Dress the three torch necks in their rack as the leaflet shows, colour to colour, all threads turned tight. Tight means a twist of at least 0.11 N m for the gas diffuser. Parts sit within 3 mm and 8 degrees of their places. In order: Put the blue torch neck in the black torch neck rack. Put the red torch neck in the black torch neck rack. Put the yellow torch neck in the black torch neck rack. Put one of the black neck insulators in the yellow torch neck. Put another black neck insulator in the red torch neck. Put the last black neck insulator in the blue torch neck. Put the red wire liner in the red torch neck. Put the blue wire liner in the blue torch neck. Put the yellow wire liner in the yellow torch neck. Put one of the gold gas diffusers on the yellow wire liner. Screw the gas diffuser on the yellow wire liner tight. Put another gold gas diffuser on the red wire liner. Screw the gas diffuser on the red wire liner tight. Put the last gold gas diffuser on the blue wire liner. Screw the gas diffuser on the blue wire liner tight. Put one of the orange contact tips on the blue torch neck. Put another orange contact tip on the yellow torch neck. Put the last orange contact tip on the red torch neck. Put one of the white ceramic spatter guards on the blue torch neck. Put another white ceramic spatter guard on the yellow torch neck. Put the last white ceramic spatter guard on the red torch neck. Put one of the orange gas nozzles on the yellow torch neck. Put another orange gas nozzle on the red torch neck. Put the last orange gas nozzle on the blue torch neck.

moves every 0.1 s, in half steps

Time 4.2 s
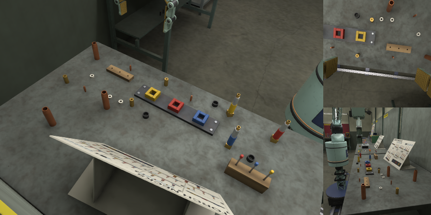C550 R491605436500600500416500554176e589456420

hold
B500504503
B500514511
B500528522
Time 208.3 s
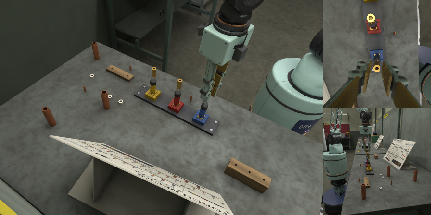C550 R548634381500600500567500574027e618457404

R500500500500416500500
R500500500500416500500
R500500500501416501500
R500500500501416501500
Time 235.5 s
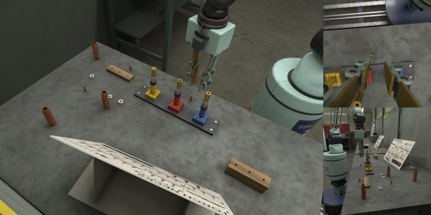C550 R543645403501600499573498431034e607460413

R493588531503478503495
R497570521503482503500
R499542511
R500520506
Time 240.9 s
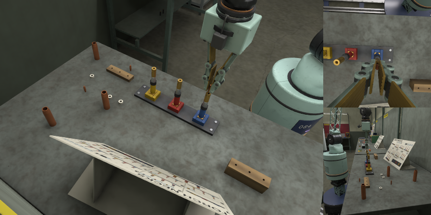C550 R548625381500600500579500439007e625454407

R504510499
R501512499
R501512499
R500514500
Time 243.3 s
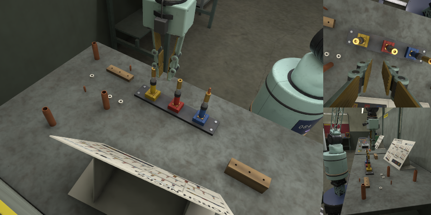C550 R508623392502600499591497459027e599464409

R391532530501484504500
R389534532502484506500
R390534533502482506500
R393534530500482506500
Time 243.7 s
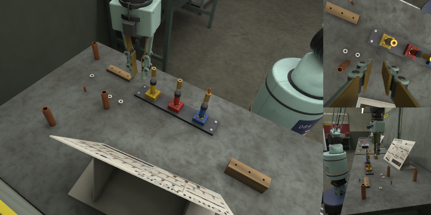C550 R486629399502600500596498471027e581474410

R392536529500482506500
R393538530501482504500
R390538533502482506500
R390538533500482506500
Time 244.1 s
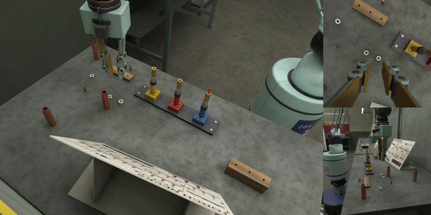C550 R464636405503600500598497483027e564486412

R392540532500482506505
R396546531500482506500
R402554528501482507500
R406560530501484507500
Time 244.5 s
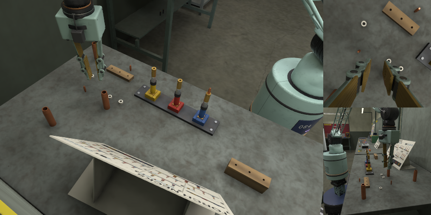C550 R444645411502600499600498496031e547502415

R412564530500484506500
R428564524501486504500
R449556518500490506500
R474538507
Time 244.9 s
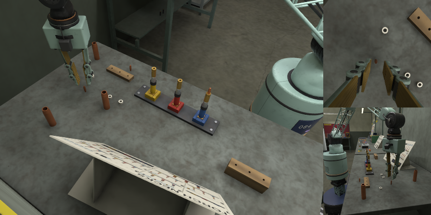C550 R431657415502600499600498504031e535518418

R491520502501498507503
hold
hold
R500500503501502501494
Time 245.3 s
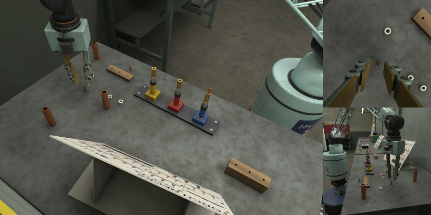C550 R431658415500600500600500505035e535518418

hold
R500502500500500500500
hold
hold
R500500500
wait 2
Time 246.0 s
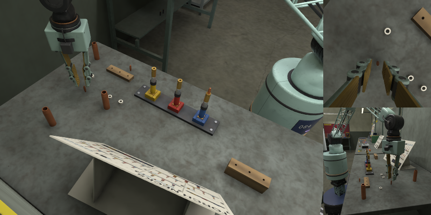C550 R431658415500600500600500504029e535518418

R503516500
R504532499
R504540499
R501530499
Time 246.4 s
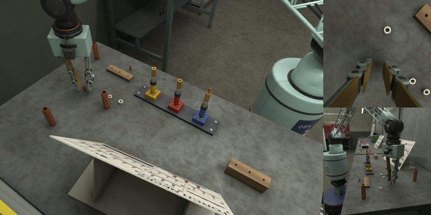C550 R431664415500600500600500504029e533520418

R499514499
hold
R501500499
R501500501500500500471
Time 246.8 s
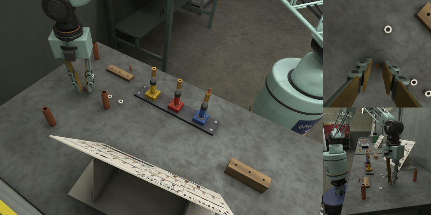C550 R431665415500600500600500504029e533521417

R500500500
hold
hold
hold
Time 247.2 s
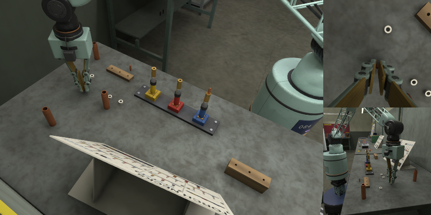C550 R431665415500600500600500504007e533521417

hold
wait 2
R500490500
R500478500
R500470500
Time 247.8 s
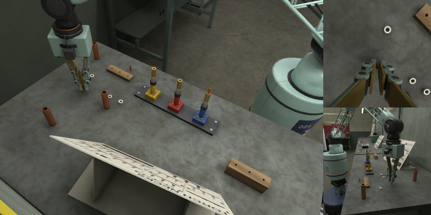C550 R431663415500600500600500504007e533520417

R500470500
R501472499
R501472499
R501482499
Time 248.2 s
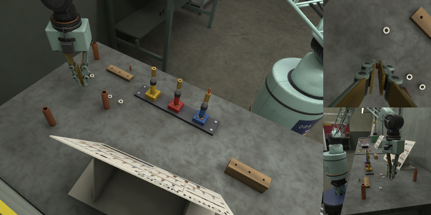C550 R431657414500600500600500504007e536517417

hold
hold
R524484500
R551468500
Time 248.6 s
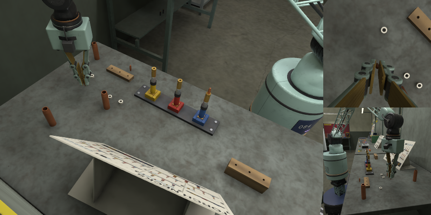C550 R434655414500600500600500504007e537515417

R577450496
R590450493
R596450487
R594450489
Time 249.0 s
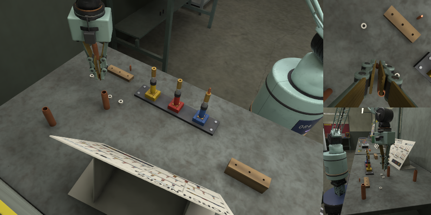C550 R452645413497600500600503504007e551498417

R594454491
R594454497
R592452498
R591448497
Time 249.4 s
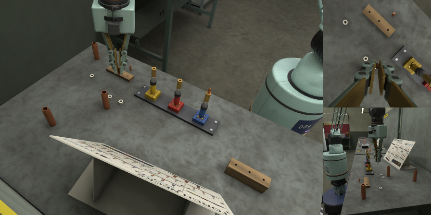C550 R471635412498600500600502504007e567483416

R592444496
R594444494
R595448496
R592456496
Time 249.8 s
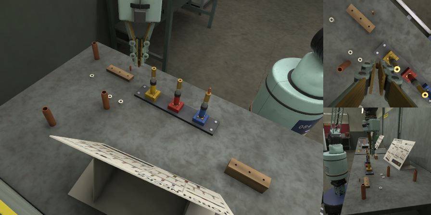C550 R490625411498600500600502504007e585471416

R581476495
R564498494
R536510495
R513508497
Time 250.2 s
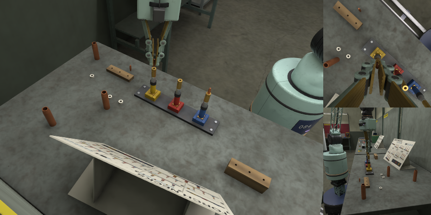C550 R502623410499600500600501504007e595465416

hold
hold
R500500500
hold
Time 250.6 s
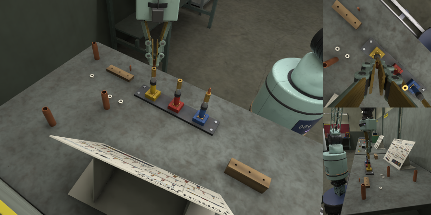C550 R501624410500600500600500504007e594466416

hold
hold
R499504501
R500506503
R500510503
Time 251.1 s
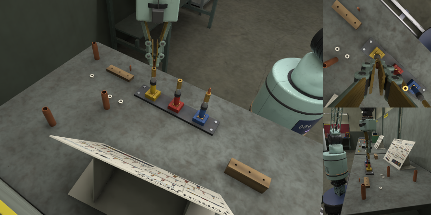C550 R501625410500600500600500504007e593466416

R500512500
R500516500
R501516499
hold
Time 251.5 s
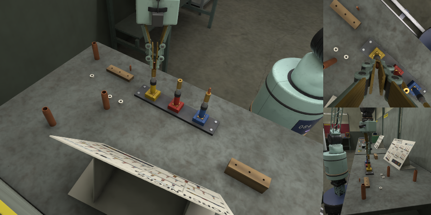C550 R502627410500600500600500504007e592467416

R500504500
hold
hold
R500502500500500500516
hold
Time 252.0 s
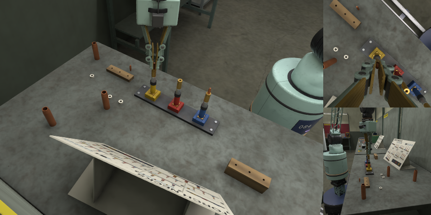C550 R502628410500600500600500504007e592467416

hold
hold
hold
hold
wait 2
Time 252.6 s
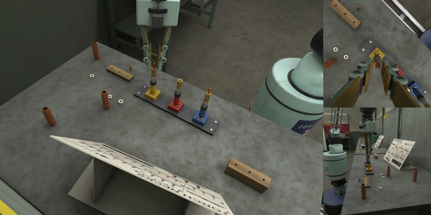C550 R502628410500600500600500504023e592467416

R500466500
R495440507500502500500
R477442537500510500500
R453482568500520500504
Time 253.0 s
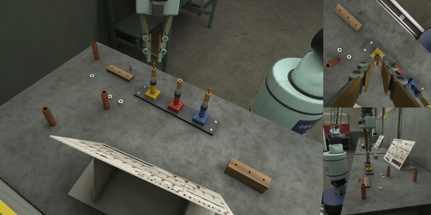C550 R500619412499600500600501502023e596465417

R444528585499528499500
R451556581499532499503
R456576574501532499500
R458582570504532502500
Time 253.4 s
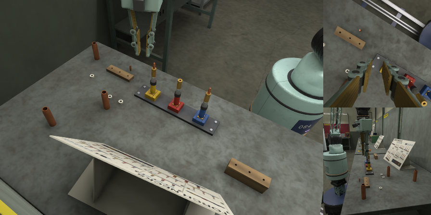C550 R490628428501600498598498481026e583472425

R461588567503532503500
R458588567503532503500
R458588570503532503505
R456586568503530503500
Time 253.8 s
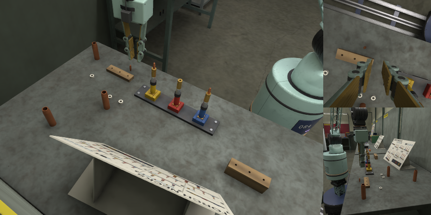C550 R481645442502600499591498459028e568483433

R465578563503526503500
R472562549504520504497
R484538527504512504500
R492518509
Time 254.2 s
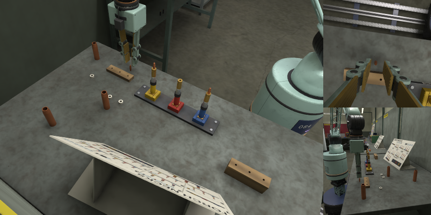C550 R476658452502600499584498446031e559492439

hold
hold
hold
hold
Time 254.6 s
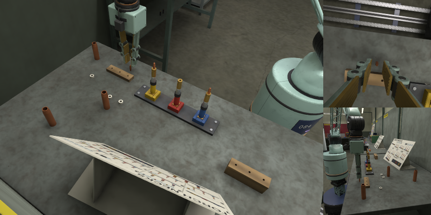C550 R475659452500600500584500446028e559492438

hold
R499516499
R499532499
R499540499
